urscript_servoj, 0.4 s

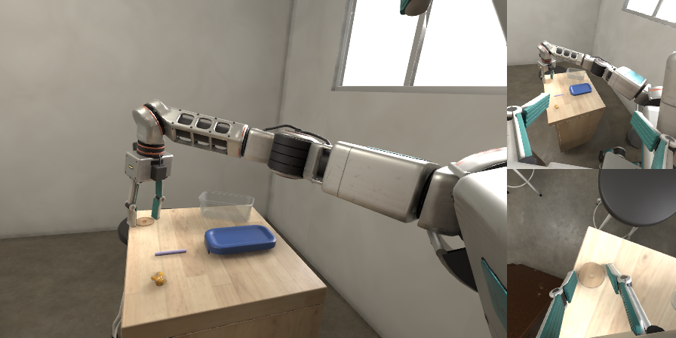R joints 118 21 -82 38 -134 109 -5, 855 -333 20, 14 -3 -99, -22 -97 0, 59. L joints 137 40 -46 124 -91 82 5, 409 19 420, 25 -83 -50, -96 -27 -2, 144. Torso joints 118. Camera 339 196 355, 36 -90 -25, -91 -40 10
servoj([2.0635, 0.3726, -1.4389, 0.6713, -2.3453, 1.9018, -0.0927]) # right
rq_move(151) # right
servoj([2.3966, 0.6916, -0.8012, 2.1567, -1.5920, 1.4317, 0.0947]) # left
rq_move(0) # left
set_torso([0.118])

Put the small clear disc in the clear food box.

servoj([2.0611, 0.3776, -1.4371, 0.6817, -2.3459, 1.8978, -0.0855]) # right
rq_move(169) # right
servoj([2.4025, 0.6892, -0.8009, 2.1533, -1.5923, 1.4342, 0.0941]) # left
set_torso([0.117])
